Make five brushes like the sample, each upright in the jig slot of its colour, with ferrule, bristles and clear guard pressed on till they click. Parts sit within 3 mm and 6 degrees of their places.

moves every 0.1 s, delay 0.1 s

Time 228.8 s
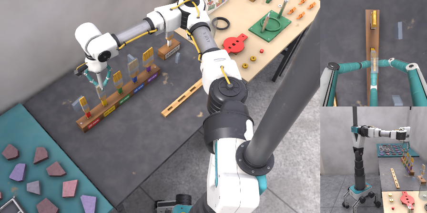C557 R441751431499600504473496596010t500488698i512508698m492505698e528679459

R501491499
hold
hold
hold
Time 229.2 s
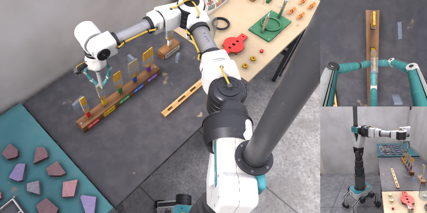C557 R441749431499600504472496596010t500488698i512507698m492505698e529678459

hold
R501501498
R501505498t501512496i483488492m516491493
Rt500504499i494496498m505497498
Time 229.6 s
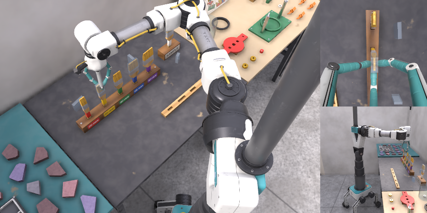C557 R441749431499600504473496596010t500488698i512507698m492505698e529678459

Rt500499500i501500500m499500500
Rt500499500i501501500m499501500
R501499499t500499500i501501500m499501500
Rt500498500i501501500m498501500
Rt500494500i505502500m494503500
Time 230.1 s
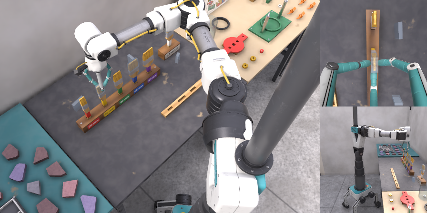C557 R441750430499600504472496596015t500486698i514509699m490506699e528679459

Rt500493500i505503500m492504500
Rt500495501i504502501m493504501
hold
R501496499t500496501i503501501m495503501
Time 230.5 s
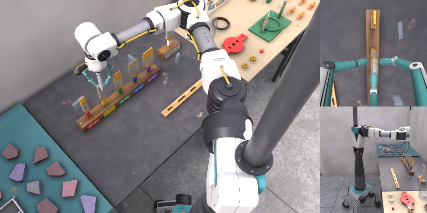C557 R441750431499600504472496596030t500479699i519512699m482510699e529679459

R500482499500499500500
R499465499500498500500i502501500
R496447500500493500500
R490438500500488499500
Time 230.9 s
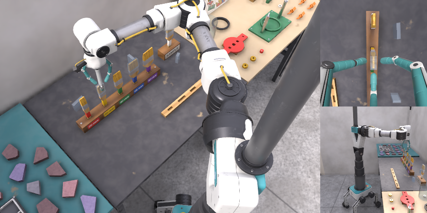C557 R441744431499600503471496596037t500475699i521512700m478513700e528678459

R477443502500484499500
R465459503500483499500e465488490
R457494504500482499500
R456526503500482499500
